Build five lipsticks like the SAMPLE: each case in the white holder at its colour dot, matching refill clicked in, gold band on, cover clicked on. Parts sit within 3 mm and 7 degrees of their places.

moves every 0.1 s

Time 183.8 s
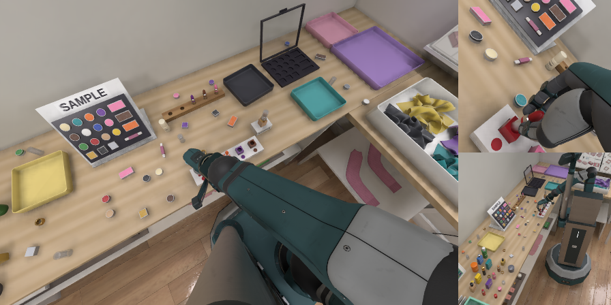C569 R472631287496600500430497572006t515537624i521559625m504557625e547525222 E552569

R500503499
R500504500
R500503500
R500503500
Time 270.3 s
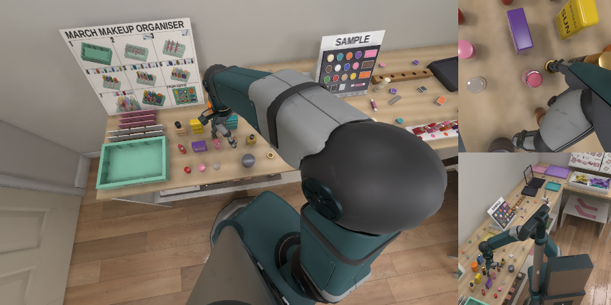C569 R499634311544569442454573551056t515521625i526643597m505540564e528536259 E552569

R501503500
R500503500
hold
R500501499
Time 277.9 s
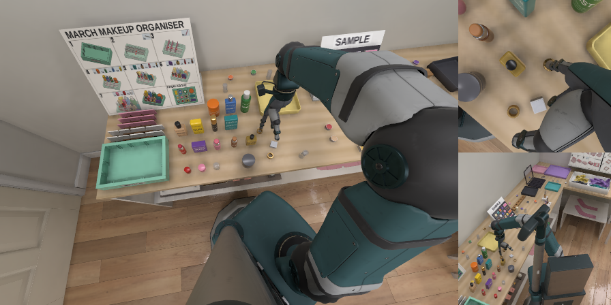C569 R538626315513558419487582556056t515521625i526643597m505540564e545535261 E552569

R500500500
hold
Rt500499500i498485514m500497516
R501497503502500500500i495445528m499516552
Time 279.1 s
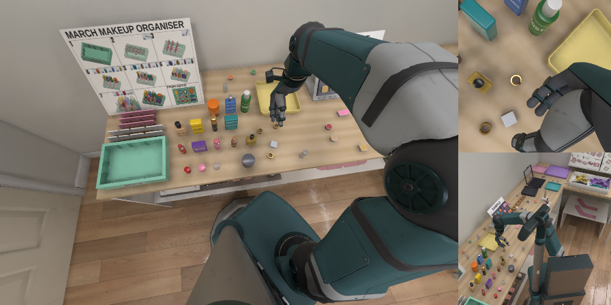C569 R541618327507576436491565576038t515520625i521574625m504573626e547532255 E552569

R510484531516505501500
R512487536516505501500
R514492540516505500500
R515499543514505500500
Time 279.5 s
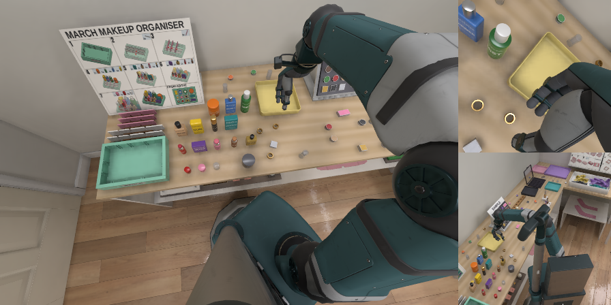C569 R545613343502589454497546589038t515520625i521574625m504573626e548532255 E552569

R516503545513505500500
R517505546512504500500
R517505545512504500500
R517505545512504500500
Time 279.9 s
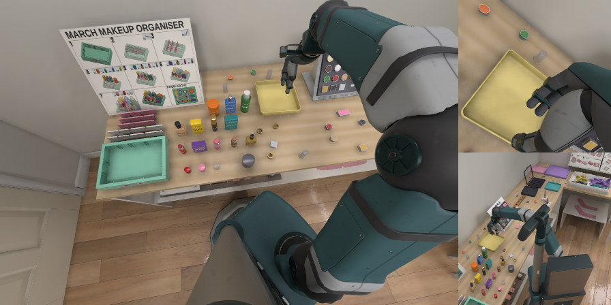C569 R552615362500595470503530595038t515520625i521574625m504573626e551537264 E552569

R517506545512503499500
R517506545512503499500
R516507545512503499500
R517509544511503499500
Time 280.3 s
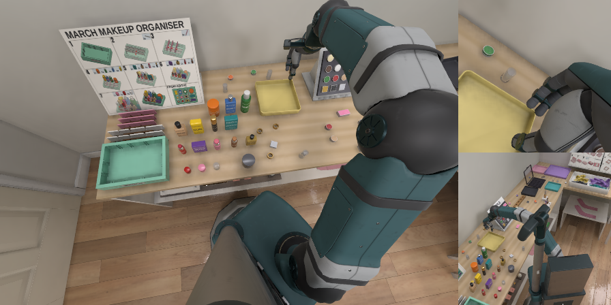C569 R559617382499599486508514599038t515520625i521574625m504573626e553544274 E552569

R517512542510503499500
R517514539508503500500
R516516534506502500500
R515518530504502499500
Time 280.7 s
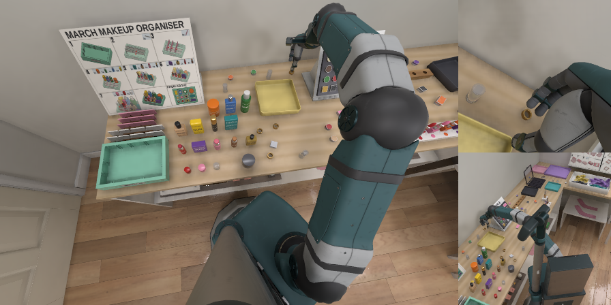C569 R565622399500600497512504599038t515520625i521574625m504573626e556554284 E552569

R513519526
R511517521501501500500
R510514517501501500500
R509511513501501500500
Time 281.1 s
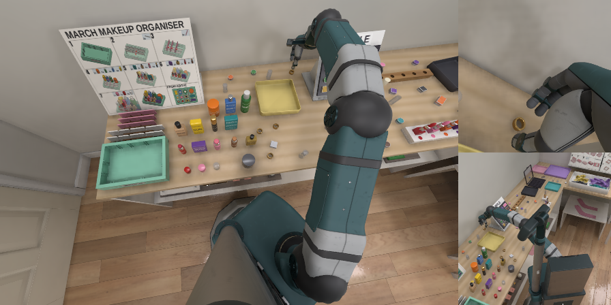C569 R570629408500600498513502599038t515520625i521574625m504573626e558566293 E552569

R508510510
R505507507
R503505505
hold
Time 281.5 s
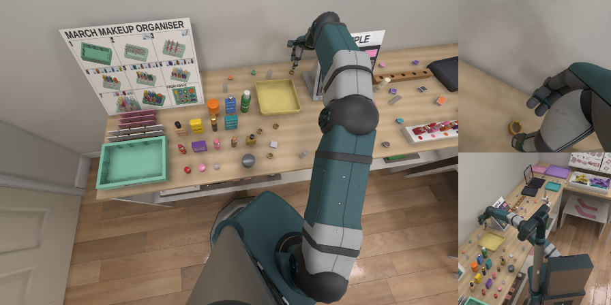C569 R573632411500600498514502599038t515520625i521574625m504573626e559572296 E552569

hold
hold
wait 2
R501501500
R502503501500501500500
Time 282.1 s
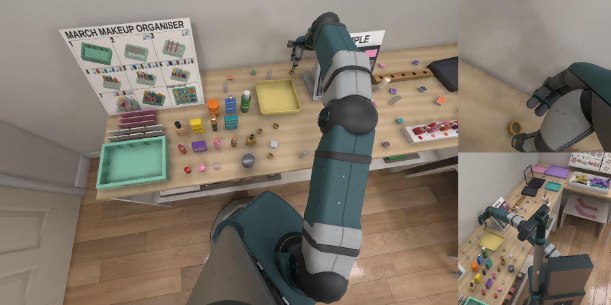C569 R573632412500600499514501599038t515520625i521574625m504573626e560572296 E552569

R502505502
R501505502
R501505502
R502506501
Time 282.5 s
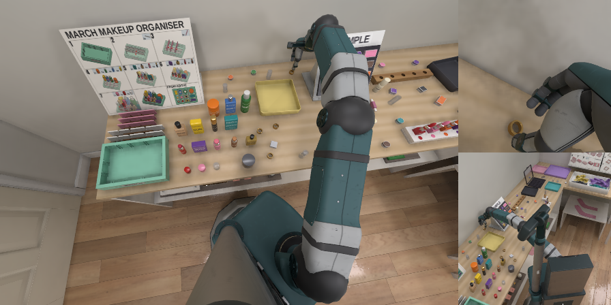C569 R573634413500600499515501599038t515520625i521574625m504573626e560574297 E552569

R502506501
R502505501
R502504501
R502504502
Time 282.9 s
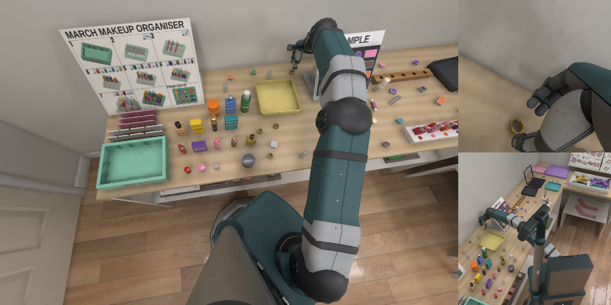C569 R574637413500600498515502599038t515520625i521574625m504573626e560575297 E552569

R501504502
R501505502
R502505501
R502504501500501500500
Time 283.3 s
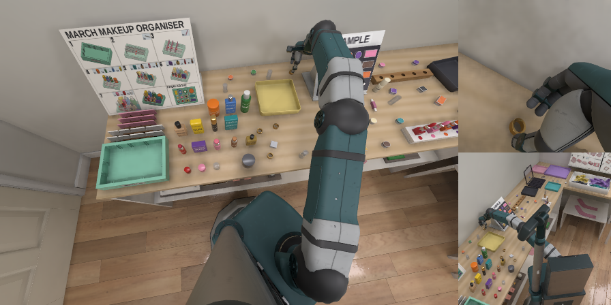C569 R575639414500600498515502599038t515520625i521574625m504573626e561577298 E552569

R502504502
R502505502
R502506502
R502505501
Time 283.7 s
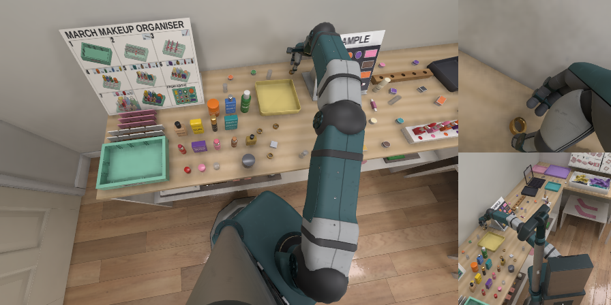C569 R576641415500600498516502599038t515520625i521574625m504573626e561580299 E552569

R502505501
R501505500
R501505499
R500505499
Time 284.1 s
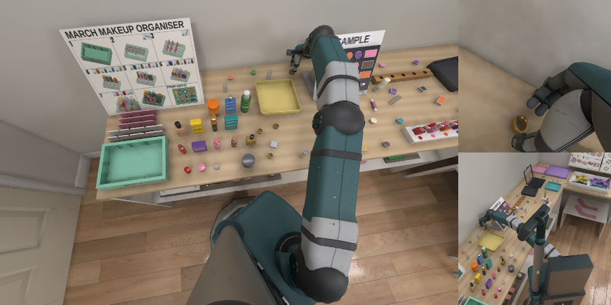C569 R576643415500600498516502599038t515520625i521574625m504573626e561581299 E552569

R500505499
R500506499
R501505500
R501503500
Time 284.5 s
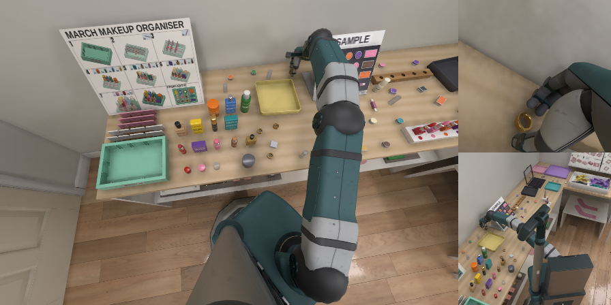C569 R576645415500600498516502599038t515520625i521574625m504573626e561581300 E552569

R501503500
R500503500
R500503500
R500503500
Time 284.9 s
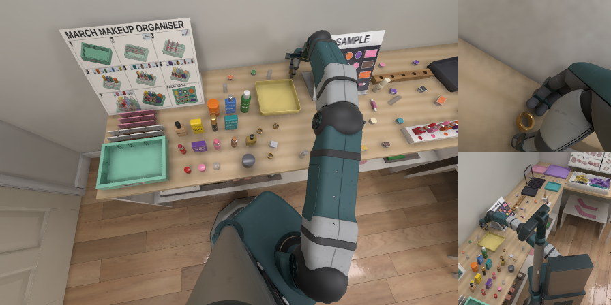C569 R576647415500600498516502599038t515520625i521574625m504573626e561581300 E552569

hold
hold
Rt500506500i500495500m500495500
hold
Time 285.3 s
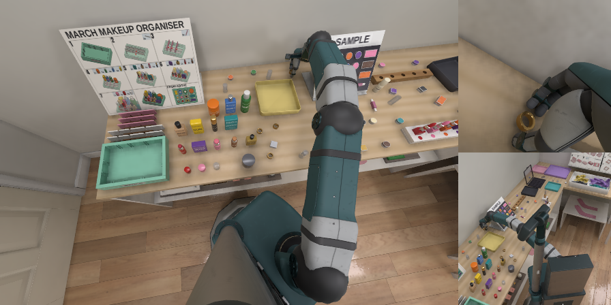C569 R576647415500600499516501599034t515523625i521572626m504571626e561581300 E552569

Rt500506500i500495500m500494500
Rt500506500i500494500m500494500
Rt500506500m500494500
Rt500505500i500494500m500494500
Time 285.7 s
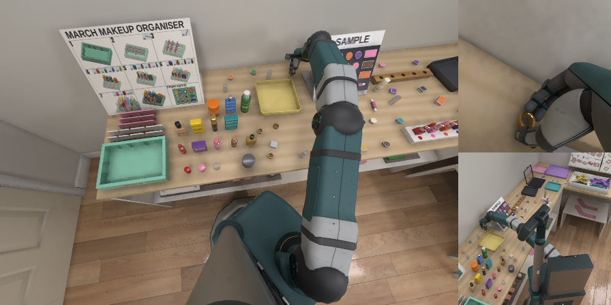C569 R576647415500600499516501599020t515530625i521567626m504563626e561581300 E552569

Rt500506500i500494500m500494500
Rt500501500i500493500m500494500
Rt500507498i500496499m500498499
Rt501514495i499493497m500498498
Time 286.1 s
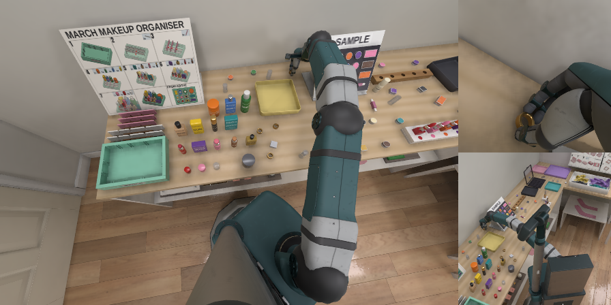C569 R576647415500600499516501599017t515530625i521564626m504560626e561581300 E552569

Rt502520493i499491496m501497497
Rt502517494
Ri499488497m501494498
hold
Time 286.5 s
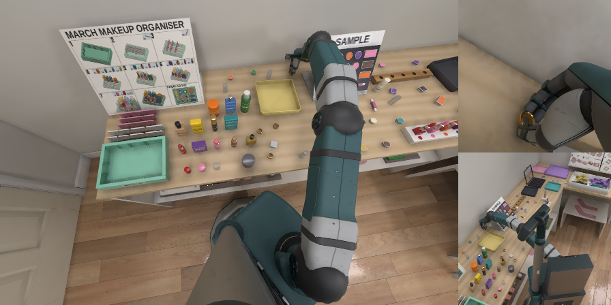C569 R576647415500600499516501599015t515533624i521565626m504561625e561581300 E552569

hold
hold
R500499500
R500497500
R499493500t501514496i500490497m500495498
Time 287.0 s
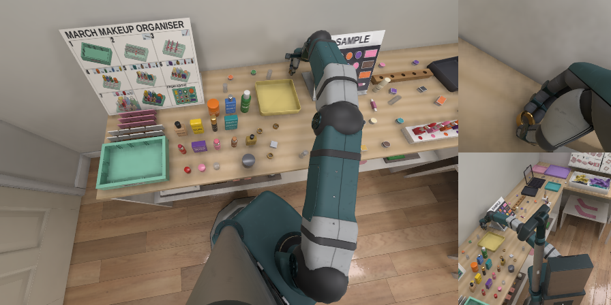C569 R576646415500600498516502599015t516532624i521564626m504561626e561581300 E552569

R499489499501500500500t500512497i500491497m500496498
R498485499
R497483498t501512497
R497480496501499500500i499492498
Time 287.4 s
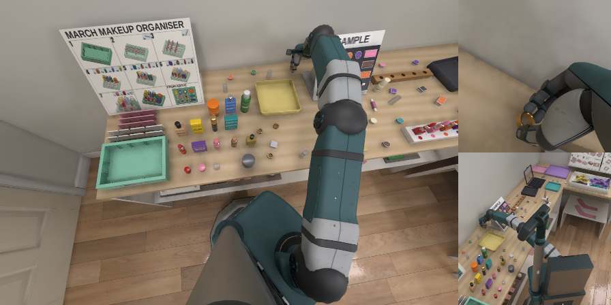C569 R575641414500600499516501599016t515531625i521564625m504560625e561578299 E552569

R497478493
R496476487
R494476481
R493477475
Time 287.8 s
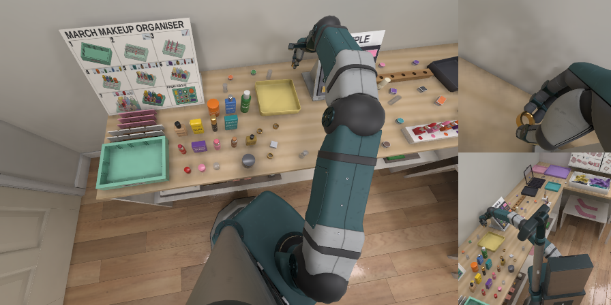C569 R574632409500600500515500599016t515532625i521564626m504561625e560567293 E552569

R493478470500499500500t502513496i500491497
R493479467t502515496i500490497
R493479464t502517495i500489497m500495499
R498482460500501500500m500495498
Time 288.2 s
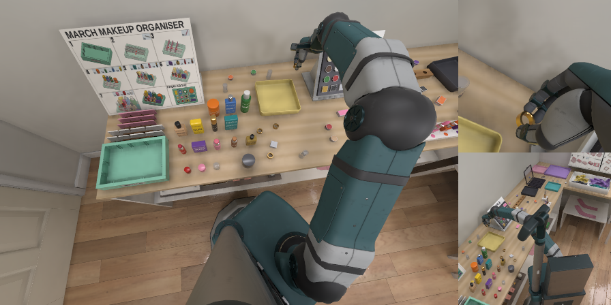C569 R570623396500600501514499599015t515532625i522564626m504561625e557551281 E552569

R504485456499502500500i499489496
R511489452499503500500i499487496
R516492451499504500500
R520494452499505500500
